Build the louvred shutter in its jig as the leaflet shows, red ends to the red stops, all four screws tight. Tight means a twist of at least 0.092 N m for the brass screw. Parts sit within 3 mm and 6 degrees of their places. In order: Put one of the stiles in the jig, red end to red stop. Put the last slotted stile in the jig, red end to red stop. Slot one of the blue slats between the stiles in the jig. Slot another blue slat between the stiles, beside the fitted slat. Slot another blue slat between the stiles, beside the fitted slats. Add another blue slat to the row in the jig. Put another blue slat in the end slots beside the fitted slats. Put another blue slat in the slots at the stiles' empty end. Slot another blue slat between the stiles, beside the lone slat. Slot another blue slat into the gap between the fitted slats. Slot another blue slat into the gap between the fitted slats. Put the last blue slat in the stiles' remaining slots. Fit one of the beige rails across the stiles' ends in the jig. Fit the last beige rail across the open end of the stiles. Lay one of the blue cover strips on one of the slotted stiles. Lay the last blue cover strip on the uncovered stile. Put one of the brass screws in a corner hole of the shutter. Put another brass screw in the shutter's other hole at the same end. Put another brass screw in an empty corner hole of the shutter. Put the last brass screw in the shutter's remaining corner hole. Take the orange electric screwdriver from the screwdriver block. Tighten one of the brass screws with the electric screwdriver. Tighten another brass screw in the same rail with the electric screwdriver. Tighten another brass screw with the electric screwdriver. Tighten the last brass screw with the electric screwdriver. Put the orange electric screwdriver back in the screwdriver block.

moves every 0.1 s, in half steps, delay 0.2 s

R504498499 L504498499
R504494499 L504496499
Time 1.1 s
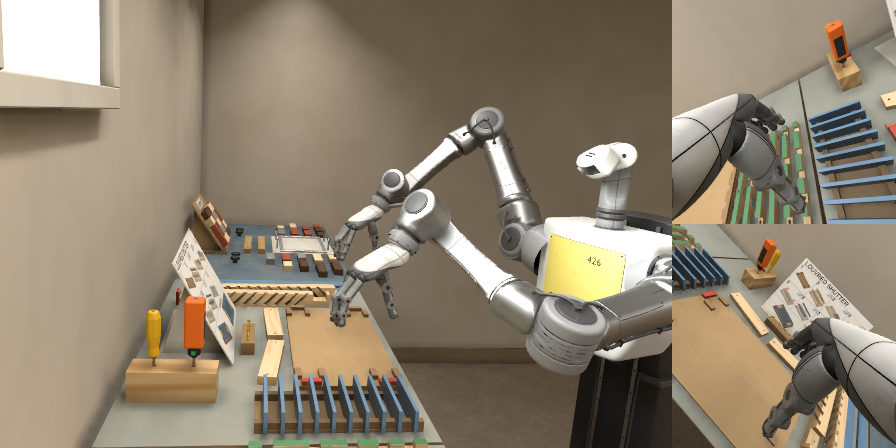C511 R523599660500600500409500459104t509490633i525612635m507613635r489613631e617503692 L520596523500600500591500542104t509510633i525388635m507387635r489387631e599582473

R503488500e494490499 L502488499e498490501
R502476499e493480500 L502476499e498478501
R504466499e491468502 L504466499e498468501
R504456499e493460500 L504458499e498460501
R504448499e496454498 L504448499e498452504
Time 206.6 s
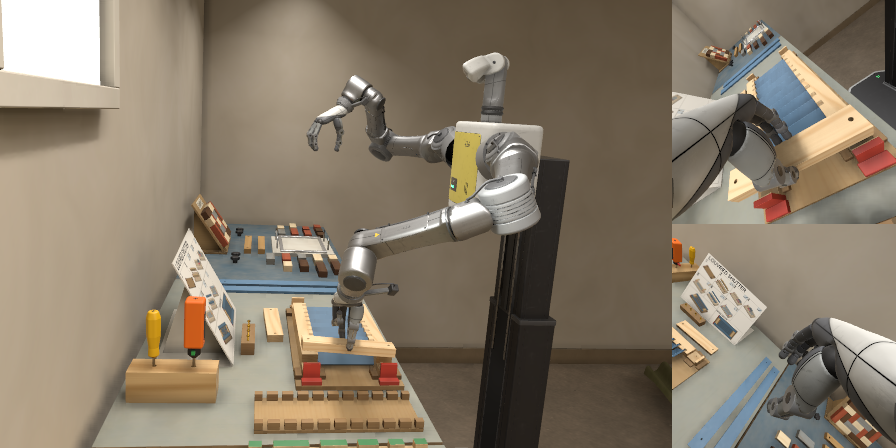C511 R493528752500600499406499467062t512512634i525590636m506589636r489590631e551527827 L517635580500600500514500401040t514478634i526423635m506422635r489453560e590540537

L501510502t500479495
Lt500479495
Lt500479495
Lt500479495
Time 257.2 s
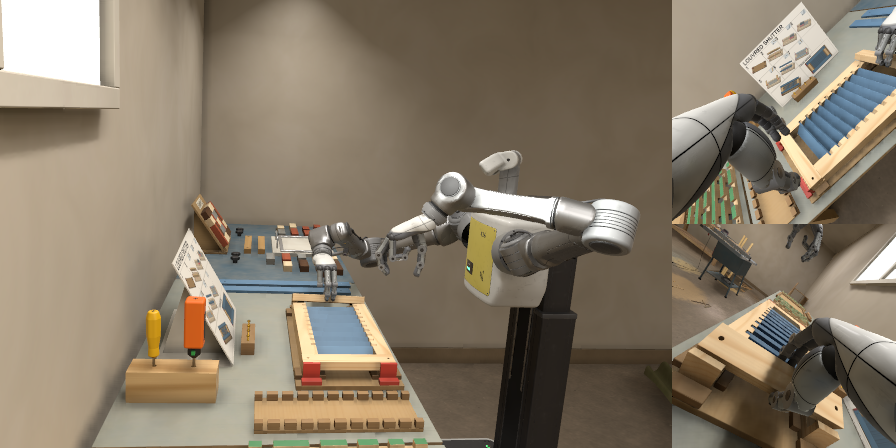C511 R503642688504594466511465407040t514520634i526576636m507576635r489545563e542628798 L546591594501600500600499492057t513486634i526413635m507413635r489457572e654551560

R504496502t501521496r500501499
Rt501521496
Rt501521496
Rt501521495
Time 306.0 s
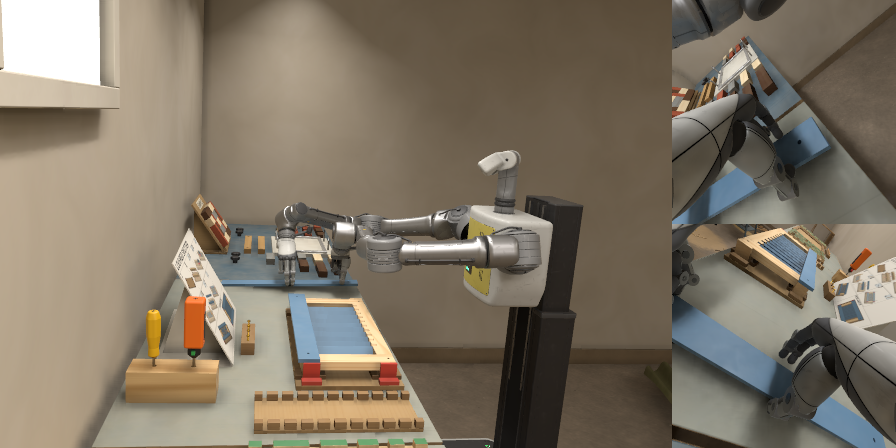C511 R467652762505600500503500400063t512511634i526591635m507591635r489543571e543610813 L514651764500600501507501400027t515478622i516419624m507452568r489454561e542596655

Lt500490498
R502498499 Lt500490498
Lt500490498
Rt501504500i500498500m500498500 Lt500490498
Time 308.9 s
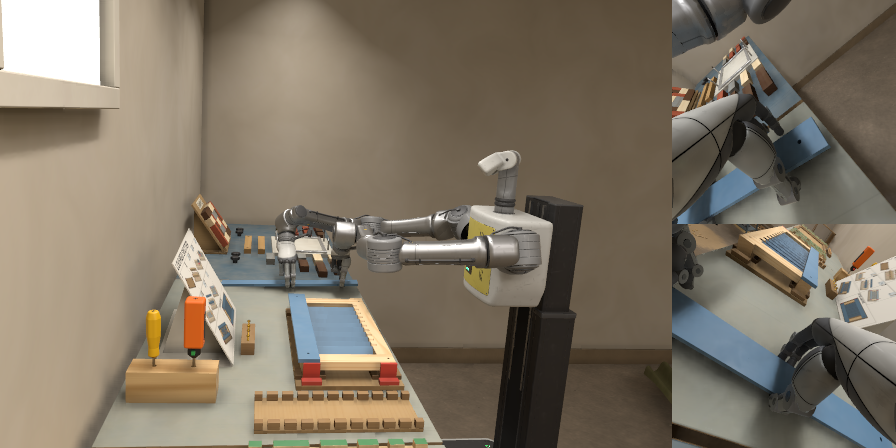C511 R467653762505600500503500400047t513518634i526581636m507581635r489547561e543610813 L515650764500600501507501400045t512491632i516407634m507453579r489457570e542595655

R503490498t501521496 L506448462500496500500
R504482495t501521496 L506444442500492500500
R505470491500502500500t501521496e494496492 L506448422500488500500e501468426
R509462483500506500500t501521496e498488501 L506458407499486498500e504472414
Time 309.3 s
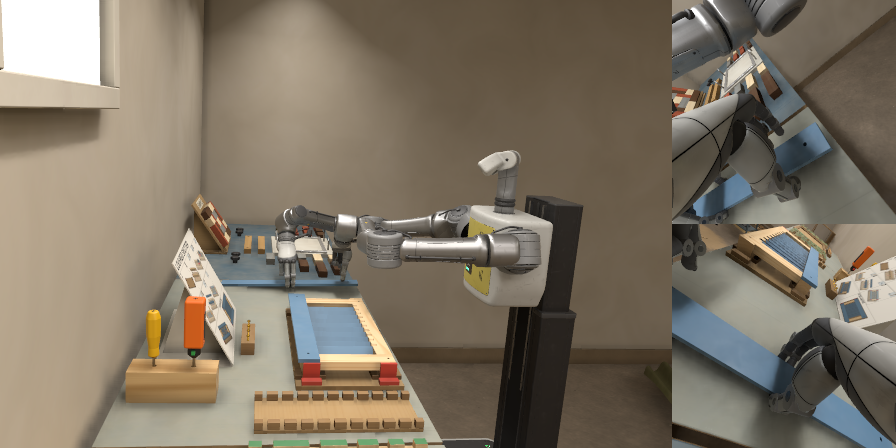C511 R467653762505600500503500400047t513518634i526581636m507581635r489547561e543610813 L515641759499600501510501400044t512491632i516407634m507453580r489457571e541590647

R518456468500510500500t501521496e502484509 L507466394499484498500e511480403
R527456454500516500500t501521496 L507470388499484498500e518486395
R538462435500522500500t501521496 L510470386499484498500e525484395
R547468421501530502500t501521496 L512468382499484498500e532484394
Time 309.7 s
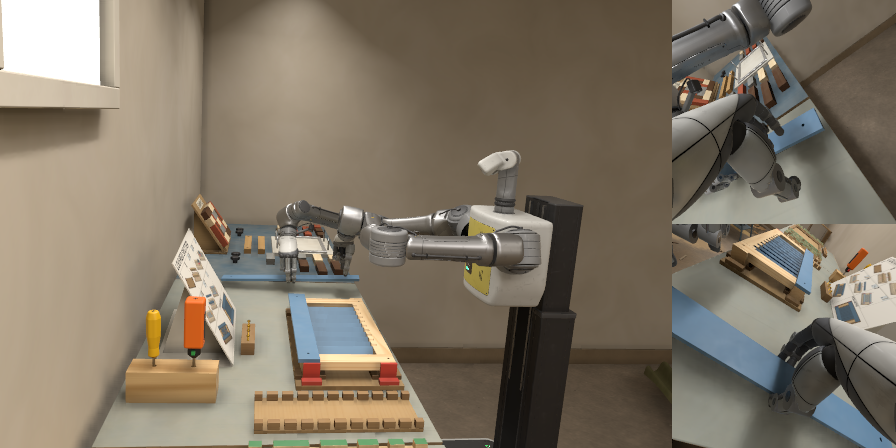C511 R469647759505600500499500400047t513518634i526580636m507581635r489547561e544608815 L516634743499600501519501402044t512491632i516407634m507453580r489457571e543585632

R554472410498534501500t501521496 L514468381499482498500e539482397
R557470403498534501500t501521496 L511468380499482498500e546476399
R557474400498534501500t501521496 L511466380499484498500e553474401
R559482399498534501500t501521496 L510464381499484498500e558474408
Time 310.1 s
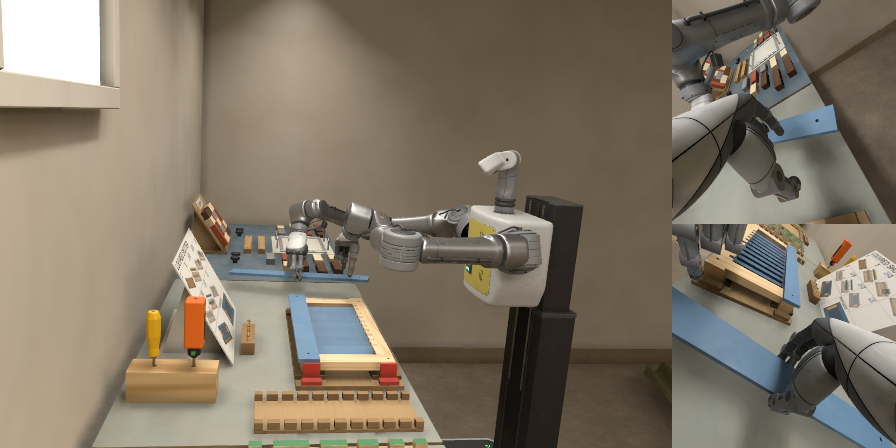C511 R479640742505600499477500403047t513518634i526580636m507581635r489547561e547608819 L518627716499600501532501405044t512491632i516407634m507453580r489457571e552581605

R557486398498536501500t501521496 L510466381499484498500e563478411
R555486397498534501500t501521496 L508470383498484497500
R555484397500534503500t501521496 L509474384499482498500
R559486399500534503500t501521496 L512476387499482498500
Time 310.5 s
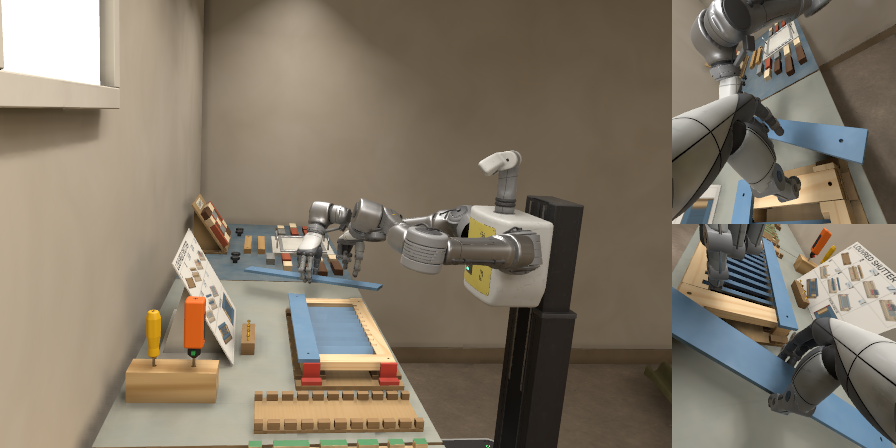C511 R490636721503600499453500411047t513518634i526580636m507581635r489547561e544610814 L520620693499600501542501409044t512491632i516407634m507453580r489457571e565576586

R561488400498534501500t501521496 L514478388499484498500
R561490400500532500500t501521496 L512476387499484498500
R560492401500532500500t501521496 L512476387499482498500
R558492405501532502500t500521496 L513476389499482498500e586474451
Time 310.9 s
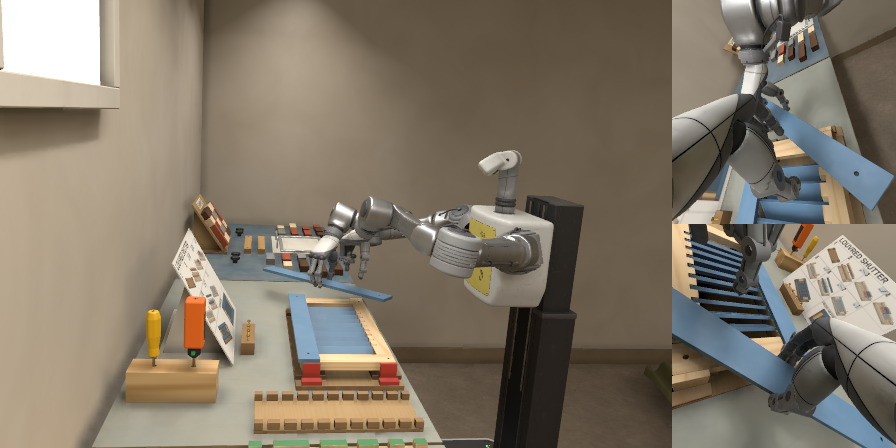C511 R499634703502600498436499423047t513518634i526580636m507581635r489547561e539613804 L521616673499600501552501414044t512491632i516407634m507453580r489457571e577573574

R556492406501534502500t500521496 L512472387499484498500e587470458
R556492406501534502500t500521496 L509470384497484500500
R554494403501532502500t500521496 L508466383497484500500
R550496401501532502500t500521496 L509468384499482498500
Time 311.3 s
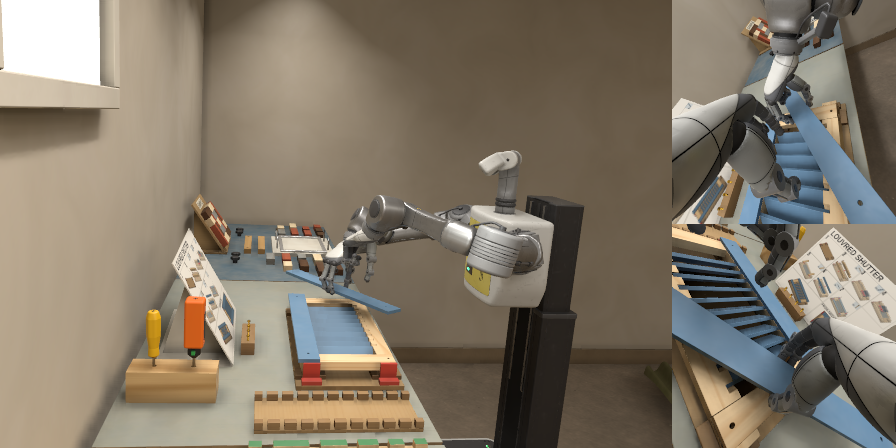C511 R511633683501600498420500440047t513518634i526580636m507581635r489547561e532615783 L524611650500600501562501421044t512491632i516407634m507453580r489457571e596568563

R549494397501532502500t500521496e491458371 L510468386499482498500
R552494397501532502500t500521496e491420381 L511472390499484498500
R553490401501532502500t500521496e498398383 L512472395499484498500
R551490405500530500500t500521496e511398383 L512472395497482500500
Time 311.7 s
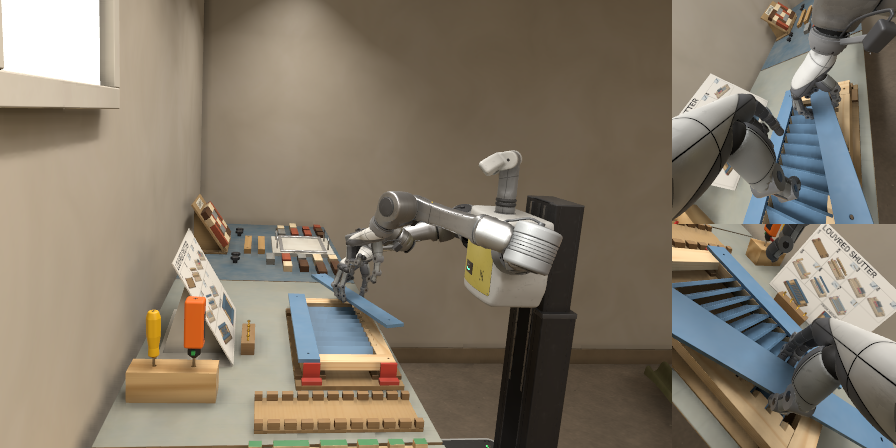C511 R521632662500600499408500461047t513518634i526580636m507581635r489547561e530612756 L525605625500600500571500429044t512491632i516407634m507453580r489457571e614564557

R542498420500526500500t500521496e519410400 L511472390497482500500
R532506437498520501500t500521496e520424421 L509470387500484500500
R522512460498514501500t500521496e518444451 L506468390500484500500
R514516479499508498500t500521496e511462469 L505468395497482500500e513502500
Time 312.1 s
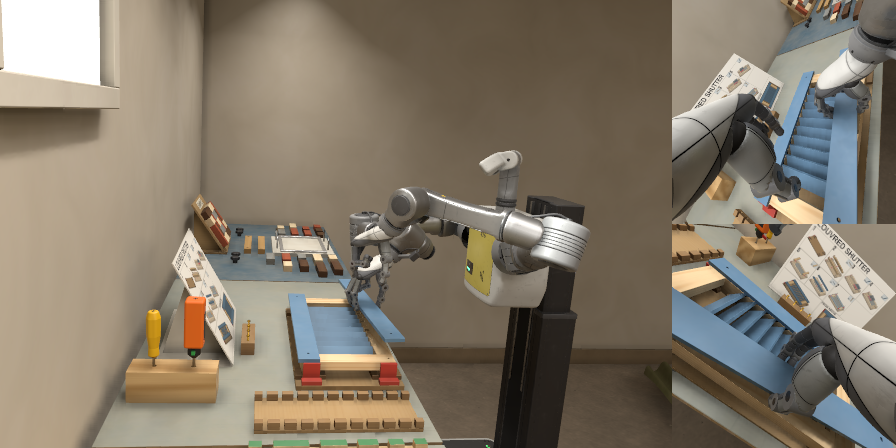C511 R532632641499600501401499483047t513518634i526580636m507581635r489547561e532588730 L527599600500600500580500440044t512491632i516407634m507453580r489457571e629559556

R507514492t500521496e506474485 L505466395497482500500e518494501
R504514499t500521496e502482496 L509472397497484500500
R501508502498500501500t500521496e504482495 L509470394498484501500
R501506502t500521496e504482495 L508470395497484500500
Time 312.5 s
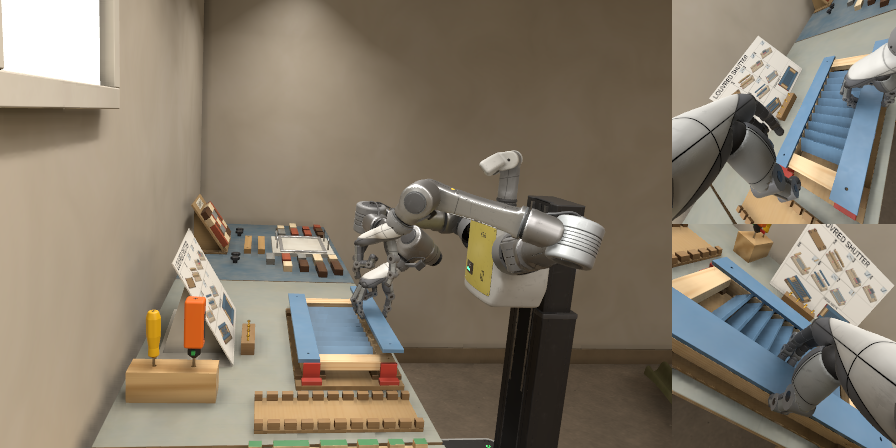C511 R534636636500600500401500488047t513518634i526580636m507581635r489547561e534582726 L528593577500600501586500449044t512491632i516407634m507453580r489457571e635558556

Rt500521496 L506472410499486498500
Rt500521496 L505478428499488498500
Rt500521496 L506486452497492500500
Rt500521496 L506492472497496500500
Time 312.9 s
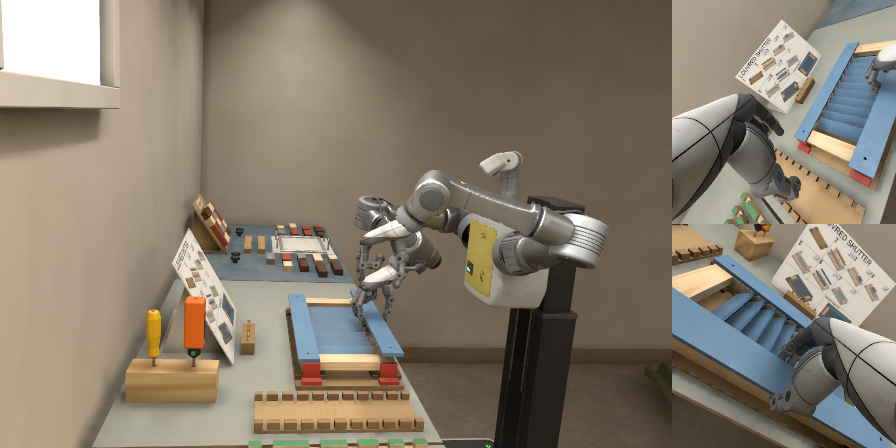C511 R534637636499600500401499488047t513518634i526580636m507581635r489547561e534579725 L530588559500600501591500458044t512491632i516407634m507453580r489457571e635559556

Rt500521496 L506494488
Rt500521496
Rt500521496
Rt500521496
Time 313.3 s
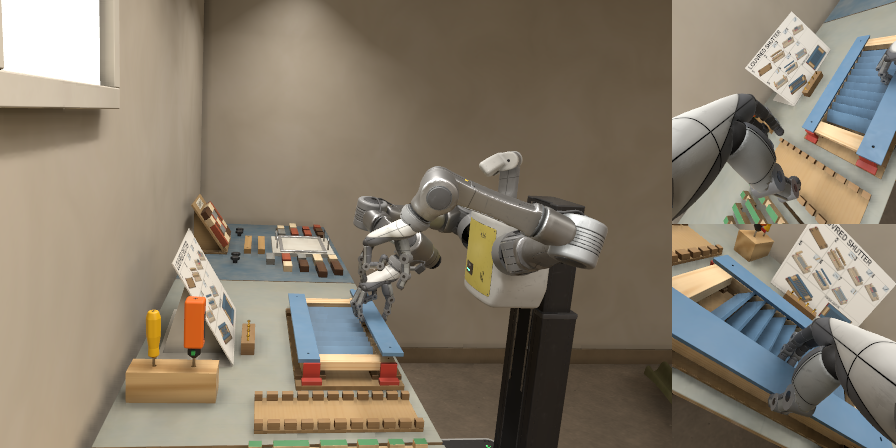C511 R534637636499600500401499488047t513518634i526580636m507581635r489547561e534579726 L530587551501600500592499461044t512491632i516407634m507453580r489457571e634559556

Rt500521496
Rt500521496
R501498504t500521496 L502498506
R500498507t500521496 L502498509
Rt500521496
Rt500521496
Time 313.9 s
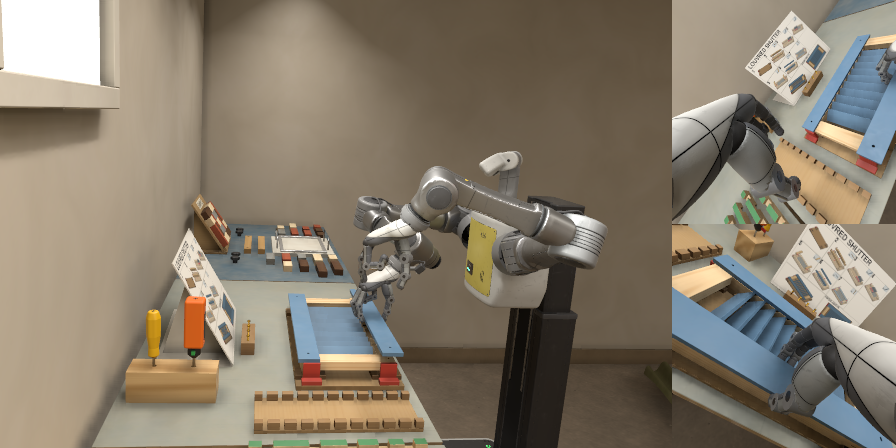C511 R534637636499600500401499488047t513518634i526580636m507581635r489547561e534579726 L530587551501600500592499461044t512491632i516407634m507453580r489457571e634559556

Rt500521496
Rt499521496
Rt499521496
R501502502t499521496
R501508502t499521496
R501510504t499521496
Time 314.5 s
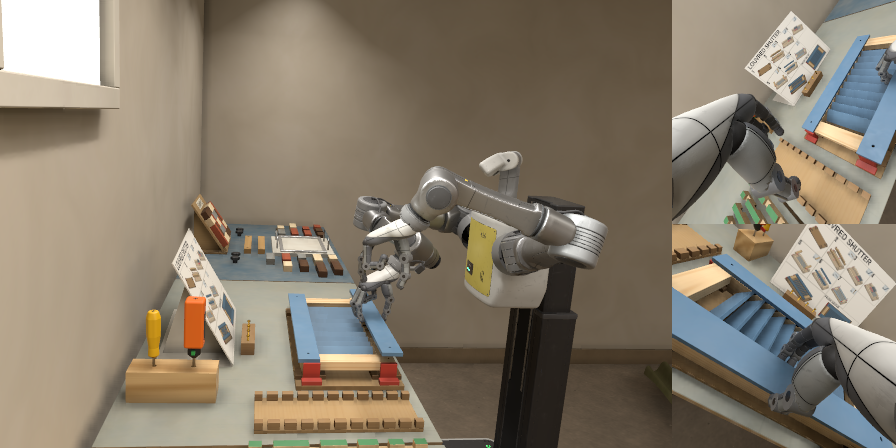C511 R534637637499600500401499488047t513518634i526580636m507581635r489547561e534579726 L530587552501600500592499461044t512491632i516407634m507453580r489457571e634559556

R502510506t499521496
R502508506t499521496
R502510503t499521496
R502508503t499521496
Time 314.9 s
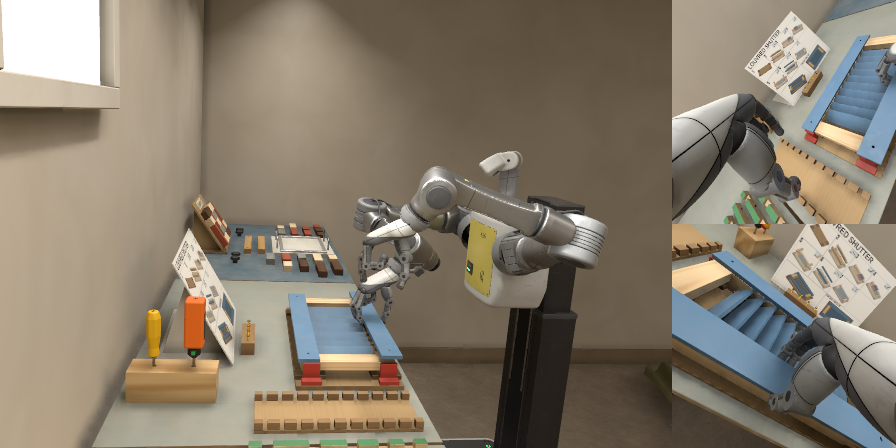C511 R533640637499600500401499488047t513518634i526580636m507581635r489547561e534581726 L530587552501600500592499461044t512491632i516407634m507453580r489457571e634559556

R502508503t499521496
R502506503t499521496
R502504503t499521496
Rt499521496
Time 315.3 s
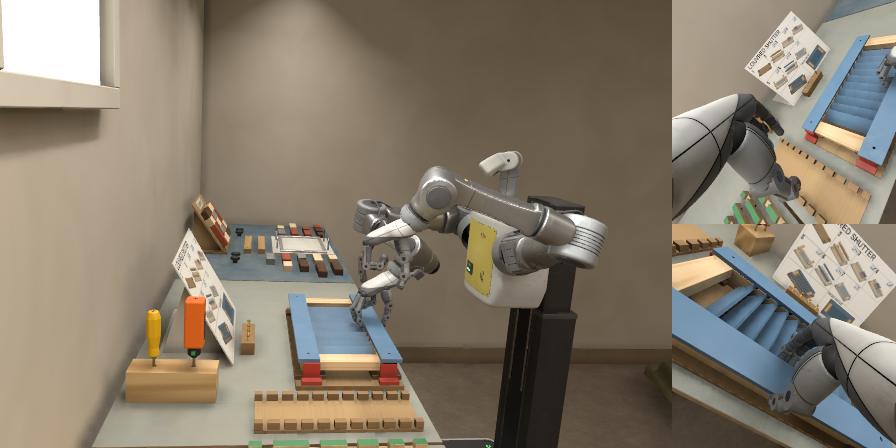C511 R534642637499600500401499488047t513518634i526580636m507581635r489547561e534582726 L530587552501600500592499461044t512491632i516407634m507453580r489457571e634559556

Rt499521496
Rt499521496
Rt499521496
Rt499521496
R501498504t499521496
R500498507500502500500t499521496
Rt499521496
Rt499521496
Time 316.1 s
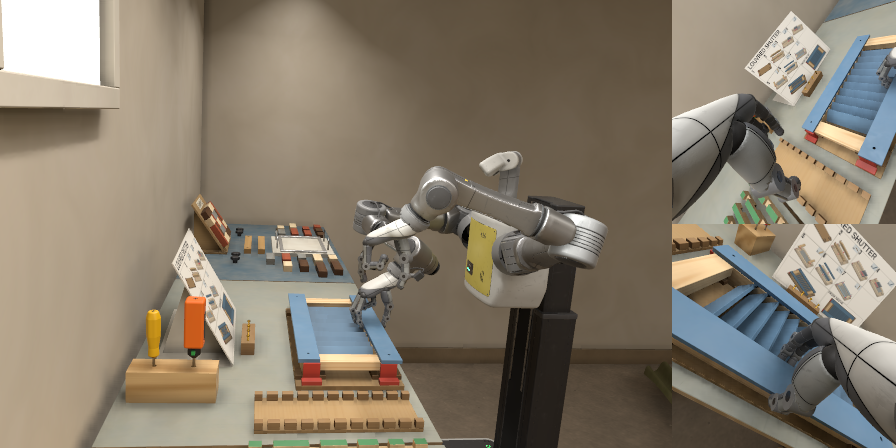C511 R534642637499600500401499488047t513518634i526580636m507581635r489547561e534583726 L530587552501600500592499461044t512491632i516407634m507453580r489457571e634559556

Rt499521496
Rt499521496
Rt499515497i499492498m500493498
R501500502t500504500i500498500m500498500
Rt500499500i500501500m500501500
hold
Ri500501500m500501500
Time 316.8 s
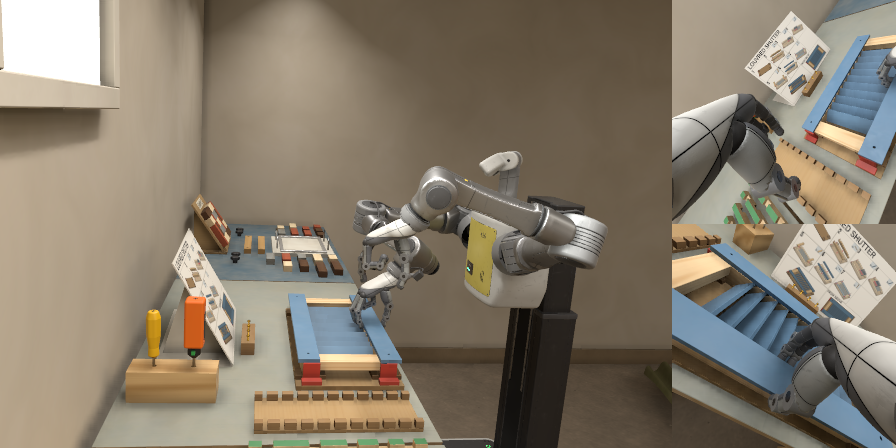C511 R533643638499600500401499489050t513516634i526582636m507582636r489547561e534583727 L530587552501600500592499461044t512491632i516407634m507453580r489457571e634559556

R500500503t500499500i500501500m500501500
Rt500497500i500504500m500503500
Rt499494500i500509500m500507500r500498503
R502498503t499494500i499511500m500507500r500497507
Rt500498500r500497507
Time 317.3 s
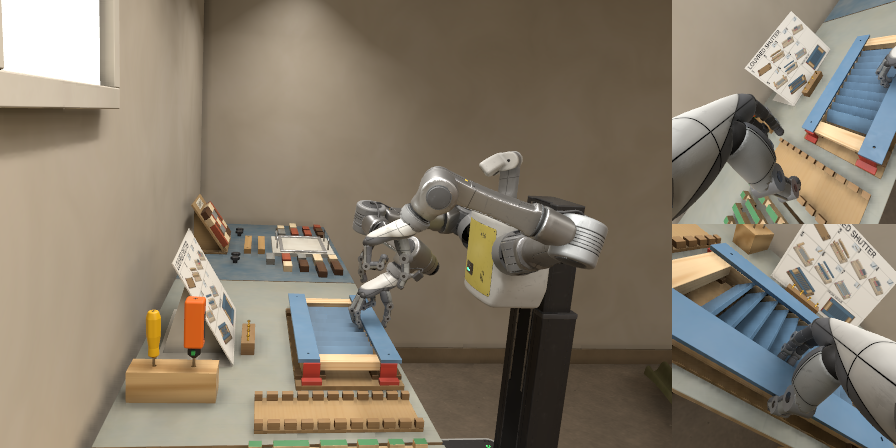C511 R533643638499600500401499489058t512512634i526586636m507586636r489546561e534583727 L530587552501600500592499461044t512491632i516407634m507453580r489457571e634559556

Rt500501500i499505499r500499506
Rr500500504
Ri500501500
Ri500499500
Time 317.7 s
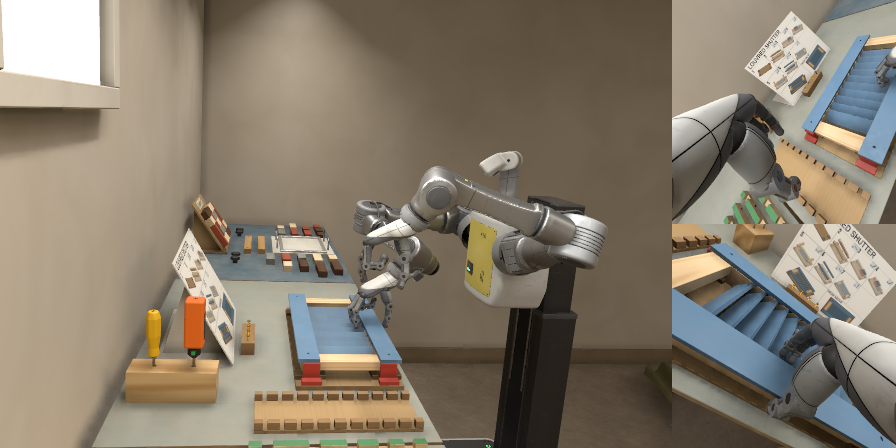C511 R533643638499600500401499489066t512511634i525594635m507590636r489543570e534583727 L530587552501600500592499461044t512491632i516407634m507453580r489457571e634559556

R501496502
R502486503i500498500
R501474504i500498501
R500456503i500498501
R500444503i500498500e503462498
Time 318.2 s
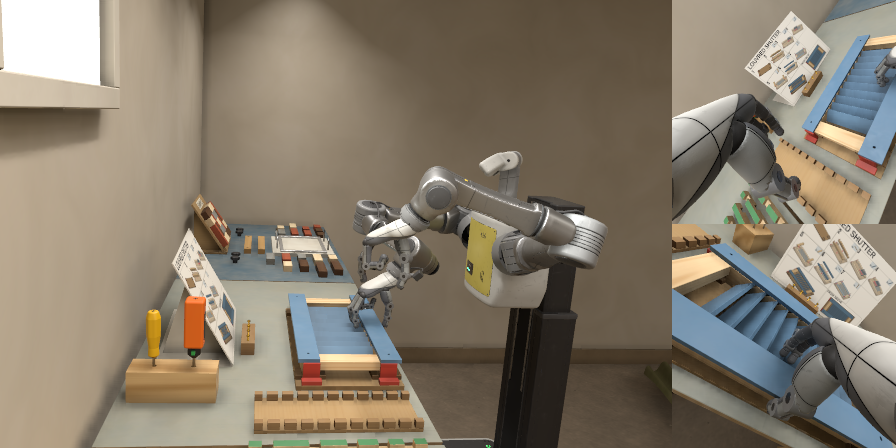C511 R533641638499600500401499489065t512511634i525593635m507590636r489544571e533582727 L530587552501600500592499461044t512491632i516407634m507453580r489457571e634559556

R503438500e507430500
R504440502e510428497
R504452502
R503468500
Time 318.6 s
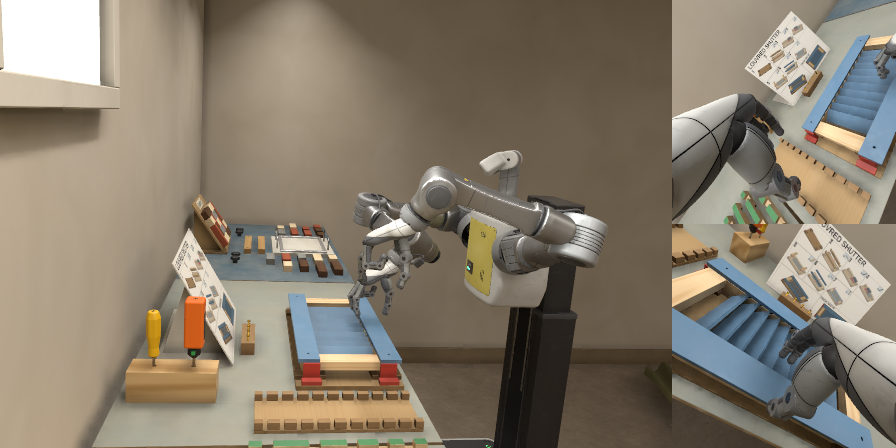C511 R533631638499600500401499489063t512511634i525590635m507590636r489544571e534570727 L530587552501600500592499461044t512491632i516407634m507453580r489457571e635558556

R501486502
R501494502
hold
hold
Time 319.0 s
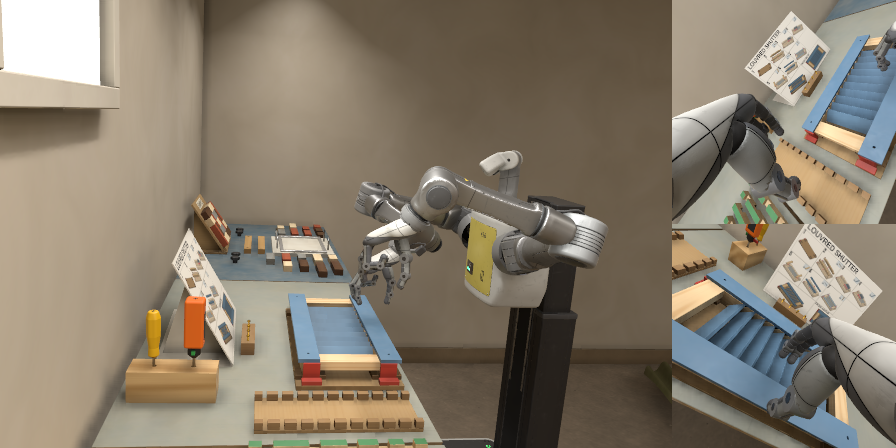C511 R533625638499600500401499489063t512511634i525590635m507590636r489544571e535567728 L530587552501600500592499461044t512491632i516407634m507453580r489457571e634558556

B500501500
B500506497
B501515493
B501525488
B501535485
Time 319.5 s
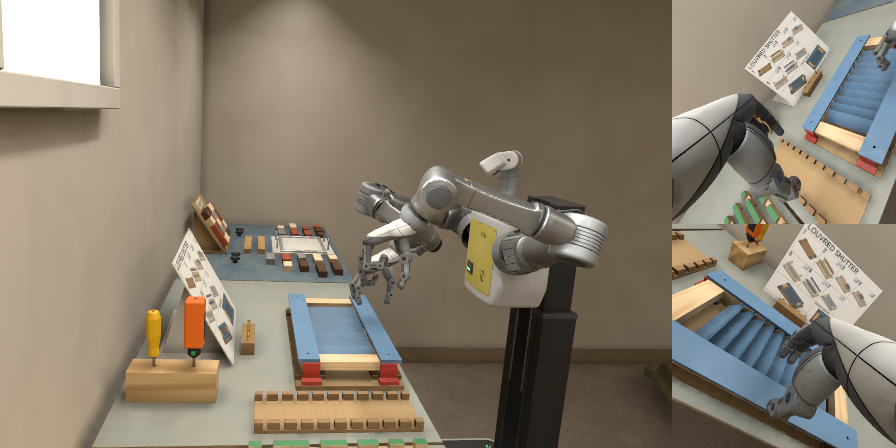C511 R533625637499600500401499490063t512511634i525590635m507590636r489544571e535567726 L530586551501600500592499460044t512491632i516407634m507453580r489457571e633558553

B502544481
B503551477
B503555474
B503558473
